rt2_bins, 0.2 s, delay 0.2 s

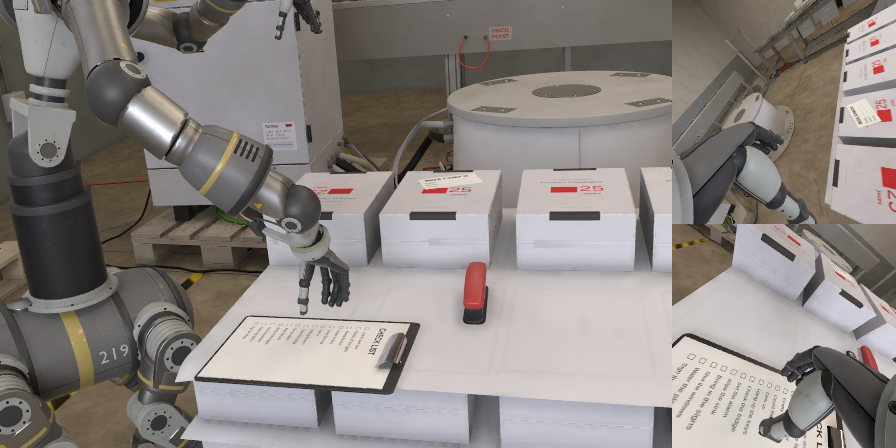R 301 -568 658, -22 1 -98, 89 41 -19, 57, tips 12 5 104, 18 74 105, 4 74 105, -11 74 102, -23 76 91. L 591 -95 1047, 0 0 -100, -100 0 0, 81, tips 13 10 103, 18 -89 104, 3 -89 105, -11 -90 102, -24 -88 86. Camera -294 -1655 1222, 48 81 -33, 84 -54 -9

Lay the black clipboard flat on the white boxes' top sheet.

0 118 119 129 127 123 101 64 128 128 128 128 129 128 128 128 128 128 130 128 128 129 128 128 128 128 128 128 128 0 128 128 128 128 128 128 128 128 128 128 128 128 128 128 128
